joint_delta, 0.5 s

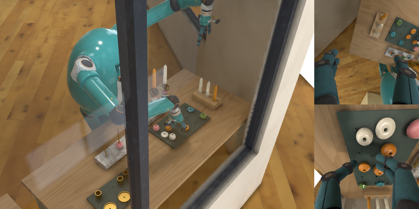R joints 78 46 -74 93 83 -66 -102, 491 -71 67, 7 25 -97, -96 27 0, 44, tips 0 -31 146, 12 30 147, -12 30 146. L joints 94 81 -52 89 -76 115 -56, 445 367 394, 0 0 -100, 0 -100 0, 126, tips 0 75 145, 12 -74 147, -12 -74 147. Torso joints 479. Base. Camera 963 -1331 1432, -32 67 -67, 90 44 1

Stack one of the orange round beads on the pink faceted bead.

R505520505560493488545501t500500500i500500500m500500500 B500500500
